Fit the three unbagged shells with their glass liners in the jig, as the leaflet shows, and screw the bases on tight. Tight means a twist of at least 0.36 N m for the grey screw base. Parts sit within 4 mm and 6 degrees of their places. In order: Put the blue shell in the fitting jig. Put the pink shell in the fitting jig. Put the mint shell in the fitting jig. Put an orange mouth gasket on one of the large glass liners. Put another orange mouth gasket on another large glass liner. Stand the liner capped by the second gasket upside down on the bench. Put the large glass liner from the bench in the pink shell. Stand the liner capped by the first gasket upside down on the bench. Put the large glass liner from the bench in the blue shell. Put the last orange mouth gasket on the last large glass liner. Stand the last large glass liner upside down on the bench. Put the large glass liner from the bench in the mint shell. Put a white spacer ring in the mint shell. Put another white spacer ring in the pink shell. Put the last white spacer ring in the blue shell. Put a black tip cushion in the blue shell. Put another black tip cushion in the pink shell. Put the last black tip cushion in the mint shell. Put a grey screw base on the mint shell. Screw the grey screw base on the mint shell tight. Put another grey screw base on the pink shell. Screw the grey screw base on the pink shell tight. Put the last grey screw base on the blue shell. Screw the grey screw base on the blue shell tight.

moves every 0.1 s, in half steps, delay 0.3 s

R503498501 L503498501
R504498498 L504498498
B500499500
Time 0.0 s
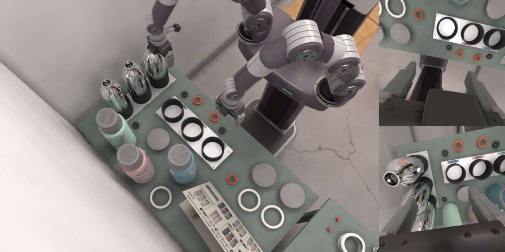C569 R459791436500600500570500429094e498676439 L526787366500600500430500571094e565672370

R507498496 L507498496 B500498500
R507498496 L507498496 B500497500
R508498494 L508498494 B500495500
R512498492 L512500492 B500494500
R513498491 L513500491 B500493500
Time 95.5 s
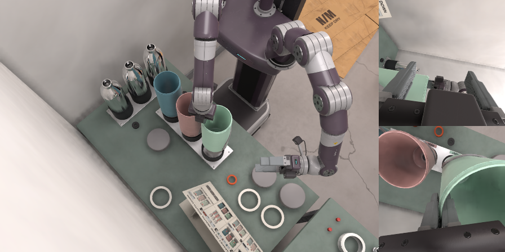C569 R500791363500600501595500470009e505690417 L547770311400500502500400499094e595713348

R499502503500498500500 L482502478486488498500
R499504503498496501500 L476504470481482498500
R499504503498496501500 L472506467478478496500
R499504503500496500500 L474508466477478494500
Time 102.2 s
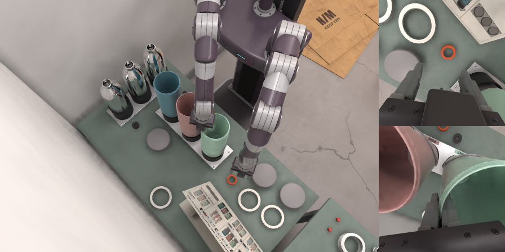C569 R499816364497600501597503476009e505706410 L542857321496600491407500536070e550732343

R500504504
R500504504
R500496504
hold
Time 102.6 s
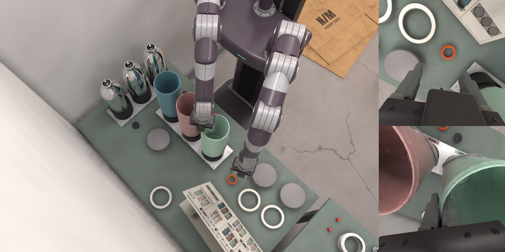C569 R499817364497600501597503476009e505707409 L542857321496600491407500536070e550732343

hold
hold
hold
hold
R502498504500500500514
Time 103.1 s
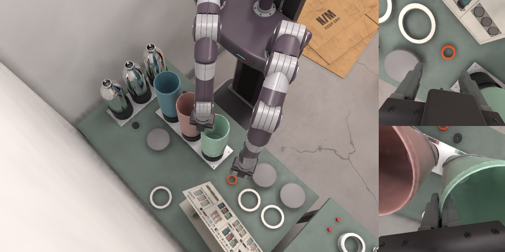C569 R499817364497600501597503476009e505707409 L542857321496600491407500536070e550732343

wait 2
R499496503
R499488503
R500474504
R502460504
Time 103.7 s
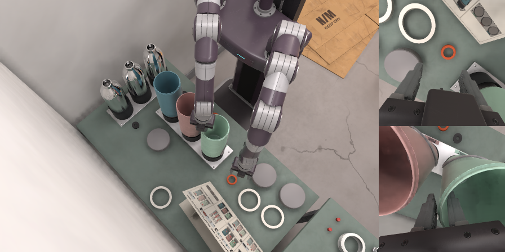C569 R499817364497600501597503476023e505707409 L542857321496600491407500536070e550732343

R501448502
R498436501
R497428504
R498434505
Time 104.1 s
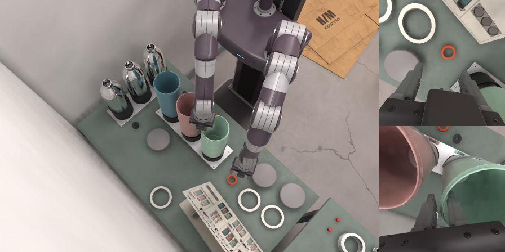C569 R499812364497600500597503476023e505703411 L542857321496600491407500536070e550732343

R500450504
R500470504
hold
hold
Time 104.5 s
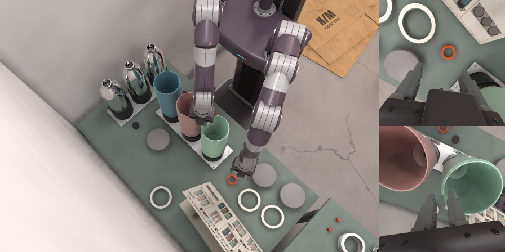C569 R499798364497600500597503476023e505694415 L542857321496600491407500536070e550732343

hold
R500496513500498500505
R501492529500494500508 L499502503
R504492552499488498500 L497506504
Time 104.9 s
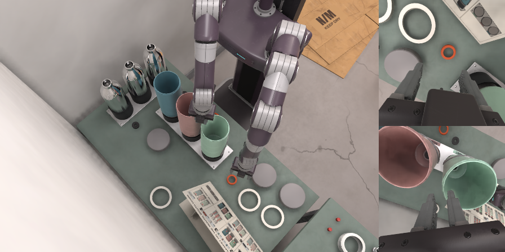C569 R499795364497600501597503476023e505692416 L542857321496600491407500536070e550732343

R508492572499484498507 L497508504
R505490580501484497500 L497508504502502499500
R503492581501482497506 L497510504
R502492580501480497500 L497512504
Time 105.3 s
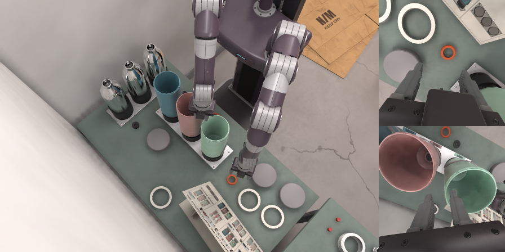C569 R499794370497600500598503481031e505687419 L542858321496600491407500536070e550733343

R502492578501480497507 L496512500
R500494574502478499500 L498512501502500499500
R500496570502478499500 L499510503
R498500566502476499500 L498510501
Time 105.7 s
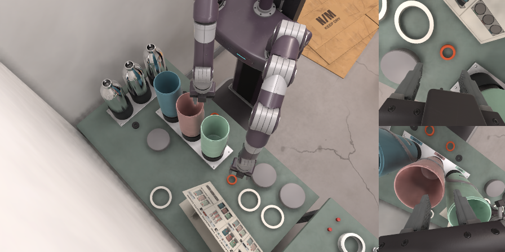C569 R500793386499600499600501495044e505679427 L541861322496600492407499537070e549736342

R497502564503472501504 L496510502
R496506563503468501500 L496510502501502497500
R495508561500466500503 L496510502
R493510557500464500500 L496510502500500500500
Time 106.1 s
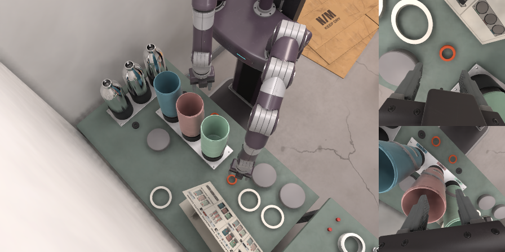C569 R500792401500600499599500512051e504673434 L541864321497600493407499537070e549739342

R494510555500464500500 L497512504
R493512553503466501500 L497512504500500500500
R492516551503466501505 L496510502502502499500
R492518547500470500500 L496510502
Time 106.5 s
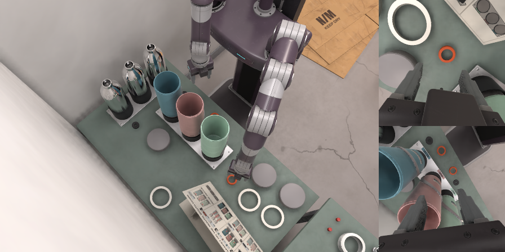C569 R499794413500600499593500536058e503671438 L540867322498600494407500538070e548742343

R494520541500474500500 L496512502
R493522535500480500500 L496512502500500500500
R495524530500486500500 L498510501502500499500
R497532524500490500500 L498510501
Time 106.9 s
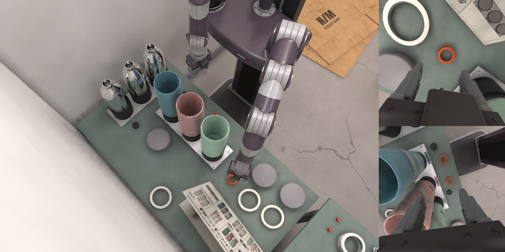C569 R497797423500600500581500558063e501672439 L539870322498600495408500538070e548745343

R497544520500494500503 L499512503
R495560516 L497510504
R493572513498498501500 L496510502500502500500
R495582512 L497512504502502499500
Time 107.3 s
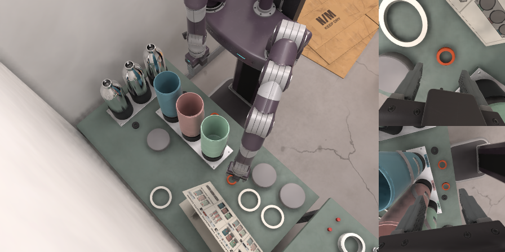C569 R496803429500600500574500568063e498677436 L539873321498600496408500538070e548749344

R497588513500498500500 L496512502
R498586510 L496510502502500499500
R496582506 L496510502
R497574504 L496510502
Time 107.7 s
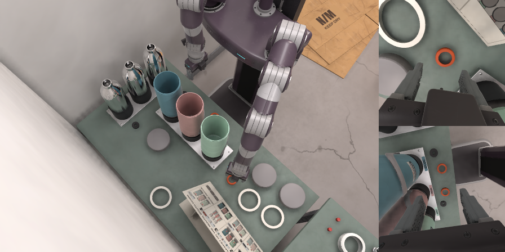C569 R495819432500600500572500569066e493692427 L538876322499600497408500539070e548752345

R499572503498500501500 L496510502500500500500
R502572504 L496510502
R502572504 L496510502502502499500
R499572503 L496510502
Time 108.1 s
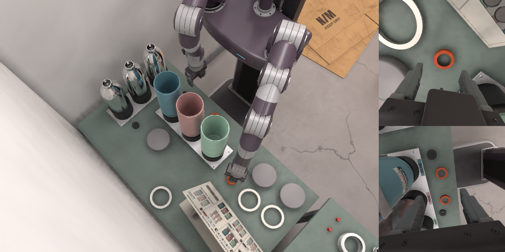C569 R494837433500600501572499570066e490712420 L537878322499600498408500539070e547756346

R497572504 L496510502
R497572504 L496510502500500500500
R499566503 L497510504
R499550503 L499508503
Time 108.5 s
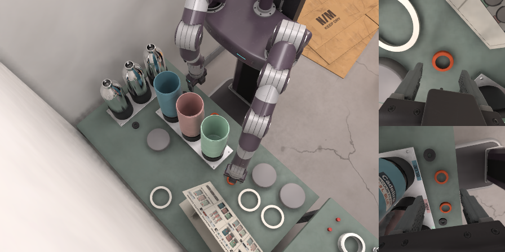C569 R494854433500600501572499570066e489729418 L537881322500600499408500540070e547759347

R499530503 L498504501500500500500
R501512502
R501502502
hold
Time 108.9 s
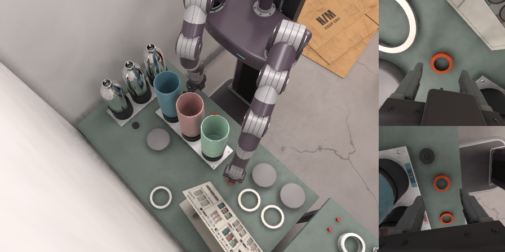C569 R494868433500600501572500570066e489743418 L536884322500600500408500540070e548763348

hold
R501504502 L501500502500500500503
R501514502500500500503 L501504502
R501526502 L502508504500500500494
R503538501498500501495 L502512504500500500493
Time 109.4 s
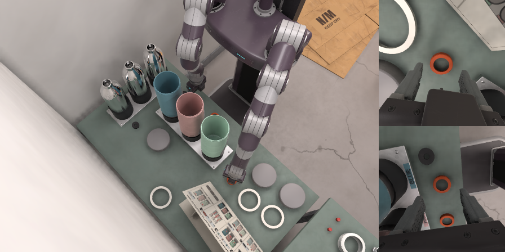C569 R494870433500600500572500570066e489745418 L536884321500600500408500540070e548763349

R504544498 L502516504
R502542499 L501516502
R501526502
hold
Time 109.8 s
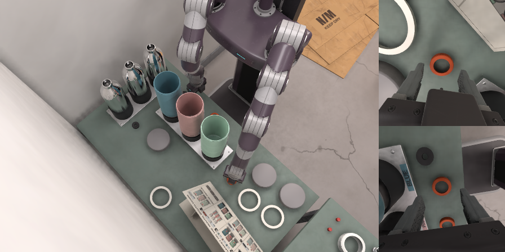C569 R494875433500600500572500570064e490750419 L536886322500600500408500540066e548766350

R501500502 L500498500498500501503
R503514501 L500506500
R502532499 L503512501500500500495
R500526500 L501510502
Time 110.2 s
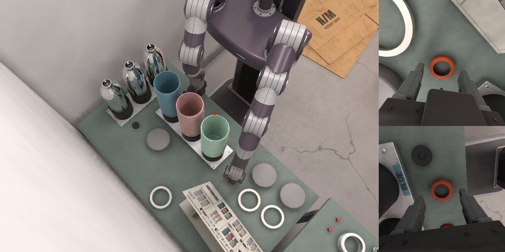C569 R495882433500600500572500570064e491756420 L536889322500600500408500540066e549769351

R501510502 L501502502
R500500500500500500503 Le503508510
Le500502500
R499498503500500500495
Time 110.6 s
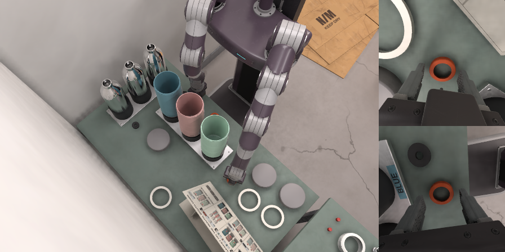C569 R495886433500600500572500570064e492761421 L536891321500600500408500540064e550772353

hold
L498496501500500500503
R501500502
R501500502498500501460 L501498502500500500460
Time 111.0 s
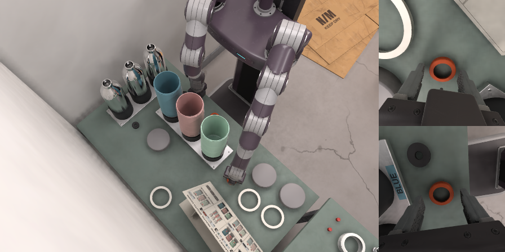C569 R495887433500600500572500570062e492761421 L537891322500600500408500540064e550772353

R501500502498500501460 L501496502500500500460
R501498502500500500468 L501496502500500500460
L499498503500500500469
hold
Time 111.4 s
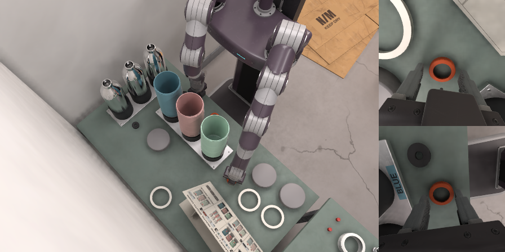C569 R495887433499600500572501570032e492761421 L536891321500600501408500540062e550773353

hold
hold
hold
R499500503500500500540 L501496502498500501540
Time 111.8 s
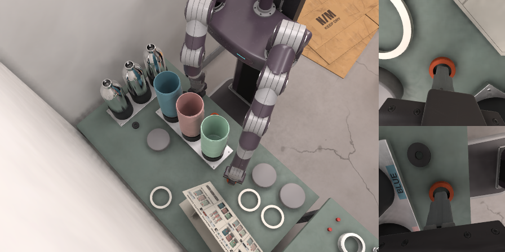C569 R495887433499600500572500570000e492761421 L536891322500600501408499540000e550773353

R499500503500500500540 L501496502498500501540
R501498502500500500540 L501498502500500500540
R501498502500500500527 L501498502500500500525
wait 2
L499498503
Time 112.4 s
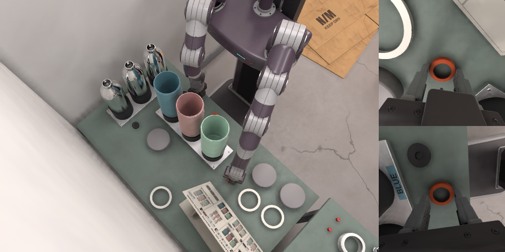C569 R495887433499600500572500570046e492761421 L536891321499600500408499540049e550772353

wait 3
R501502502 L501502502
R501512502e498512501 L501510502e498514501
R499516503e497518499 L501514502e497518499
R499510503 L498510501
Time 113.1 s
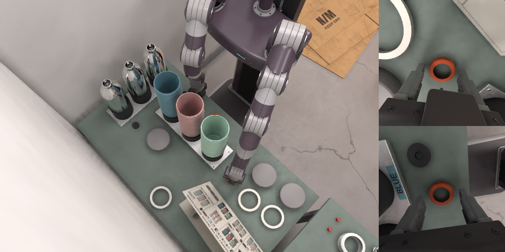C569 R495887433499600500572500570064e492761421 L536891321499600500408499540064e550772353

R500502500 L498500501
hold
hold
hold
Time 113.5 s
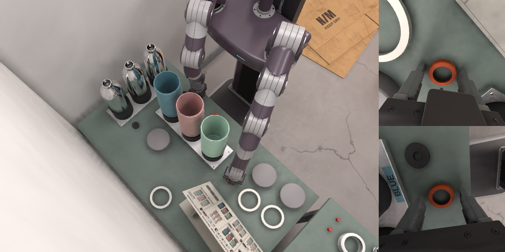C569 R495889433499600500572500570064e492763421 L536894321499600500408499540064e550775353

R498508501 L501498502
R497516499497500499500
R497518499
R498518501
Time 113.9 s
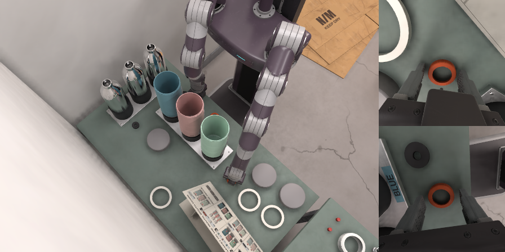C569 R495889433499600500572500570064e492763421 L536894321499600500408499540064e550775353

hold
R500502500
hold
hold
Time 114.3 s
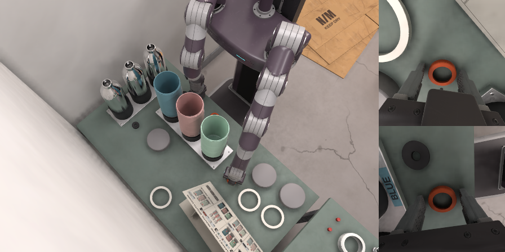C569 R495893432500600499572501570064e491767423 L536894321499600500408499540064e550775353

hold
hold
hold
R498500501
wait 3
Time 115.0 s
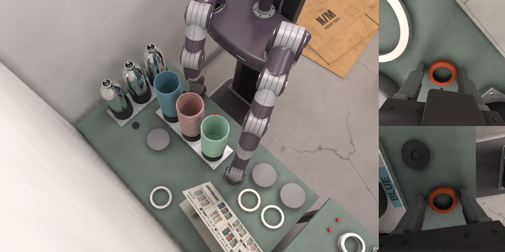C569 R495894432500600499572501570064e492767423 L536894321499600500408499540064e550775353

R501498502500500500460 L501496502500500500460
R501498502500500500460 L501496502500500500460
R501500502500500500460 L499498503500500500460
R501500502500500500490 L499500503499500498490
R501498502500500500490 L501498502499500498490
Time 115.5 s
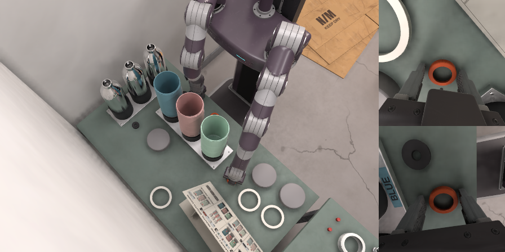C569 R494894432500600499572501570050e491768423 L536893321499600500408499540049e550775353

R499498503500500500490 L501496502500500500490
hold
hold
hold
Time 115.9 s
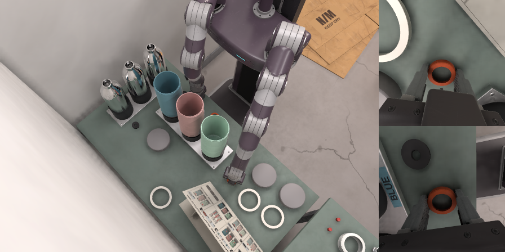C569 R495894432500600499572500570050e492768423 L536894321500600500408500540050e550775353

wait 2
R501486502 L501492502
R501470502 L502486504
R502448504 L502478504
R502430504 L502470504
R500418504502500499500 L501464502
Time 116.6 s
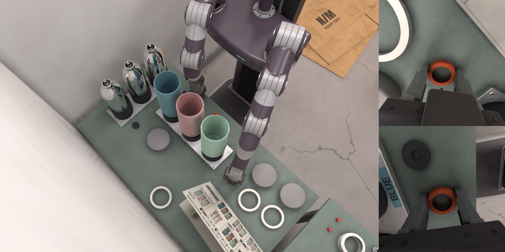C569 R494893432500600499572501570050e491767422 L536893321500600500408500540050e550775353

R499414507 L502462504
R499414507 L501462502
R497414504 L503464501
R499412503 L503462501500498500500
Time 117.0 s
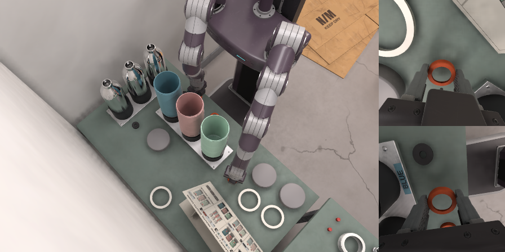C569 R495879432500600499572501570050e490753419 L537888322500600500408500540050e548767349

R500412504 L502462504
R500412504 L502462504
R499412503 L502462504
R499414503 L502464504
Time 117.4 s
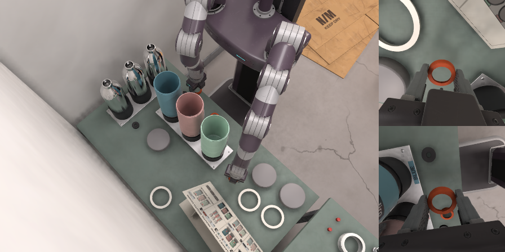C569 R494862433500600500572500570050e489735418 L537881321500600500408500540050e547758346

R497414504 L503464505
R496416506 L502464504
R495414507 L502464504
R489410505500504500500 L502464504
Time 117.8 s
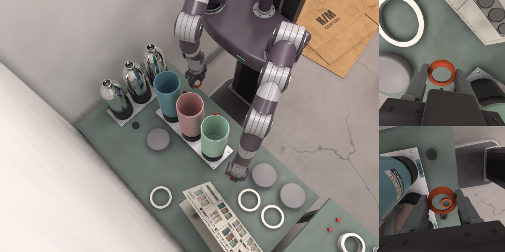C569 R494841433500600500572500570050e490715420 L537872322499600500408499539050e547749344

R481404507502508499500 L502464504
R470402511502512499500 L502464504499498498500
R461408516502516499500 L503464505
R458426519502518499500e482430557 L503464505
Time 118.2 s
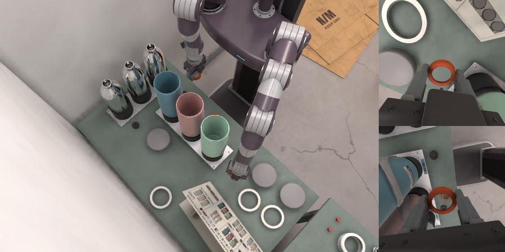C569 R493822434500600499572501569050e491695428 L538865322499600500408499539050e547741343

R457444517500518500500 L503464505
R458468515501520502500 L502466504
R459488512503522501500 L503466505
R456492511500524500500 L505462504
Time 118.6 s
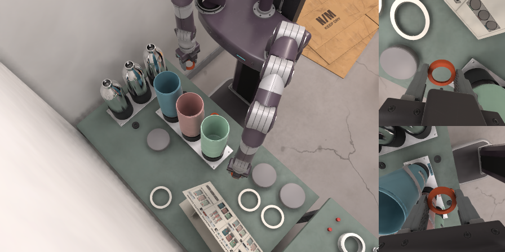C569 R486803437501600500580500561050e488676442 L538857323500600499408500538050e546734343

R454494512500524500500 L505464506
R456496511501524502500 L504468507
R460496509501524502500e484500522 L504470507
R460494509500526500500 L504468507
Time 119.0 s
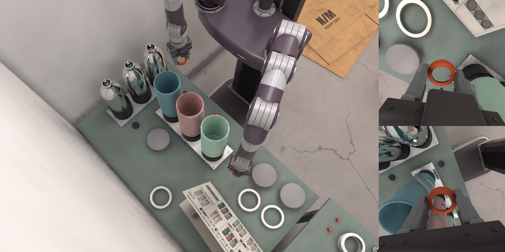C569 R477799439501600500588500547050e480672445 L539850323500600499408500538050e547726343

R454494512500530500500 L505466509
R450496512500532500500 L505464509
R451498514500532500500e482506527 L504466507502498499500
R453498513500534500500 L503464505
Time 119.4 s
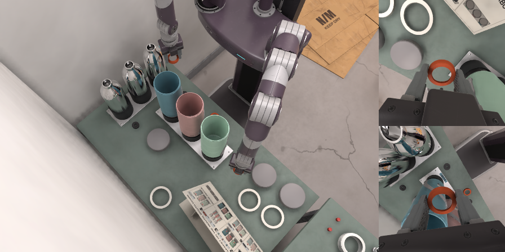C569 R468799441500600501595500530050e475673448 L540844324500600499408500538050e547719344

R454496512500534500500 L505464506
R454496510501532502500 L505464506
R454500510501532502500 L505466509
R453500508501532502500 L505466509
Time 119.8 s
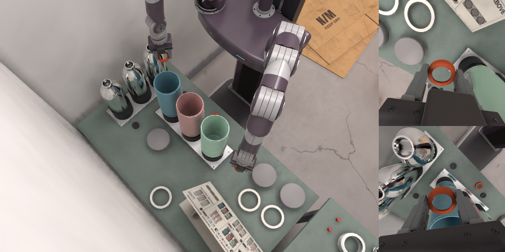C569 R457799443501600500600499506050e471674454 L540836326500600500407500538050e548712346

R454498508500532500500 L505466511
R458496506498532501500 L505466511
R457498504499530503500 L506466512
R456502502501528502500 L506466512
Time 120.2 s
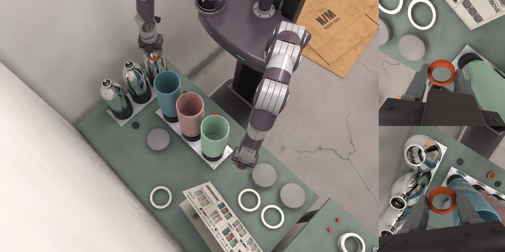C569 R447798445501600500598499482050e466675457 L541829327500600500407500538050e549705348

R457504499500528500500 L505466511
R457506499500528500500 L505468511
R455506500501530502500 L507466510
R456506498501530502500 L508466512
